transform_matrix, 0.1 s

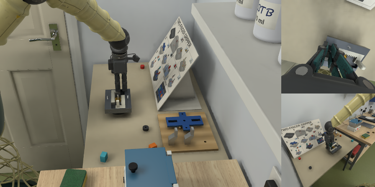R 690 52 27, 0 1 -100, -10 -99 -1, 11. Camera 578 -1078 774, 14 81 -57, 98 -18 0
matrix: 0.995 -0.101 0.002 0.690 -0.101 -0.995 0.011 0.052 0.001 -0.011 -1.000 0.027; gripper: 0.011

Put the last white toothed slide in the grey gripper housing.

matrix: 0.995 -0.101 0.002 0.690 -0.101 -0.995 0.010 0.052 0.001 -0.010 -1.000 0.027; gripper: 0.022
